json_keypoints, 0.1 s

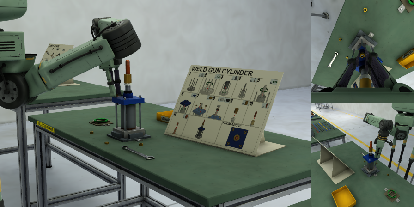R 628 104 174, 11 -11 -99, 80 59 2, 13. Base. Camera -196 -1355 408, 56 81 -17, 82 -57 0
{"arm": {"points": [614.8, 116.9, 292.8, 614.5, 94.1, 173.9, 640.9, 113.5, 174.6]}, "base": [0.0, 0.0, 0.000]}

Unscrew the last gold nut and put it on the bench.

{"arm": {"points": [612.7, 113.4, 293.0, 618.7, 87.7, 174.9, 631.8, 114.6, 173.6]}}
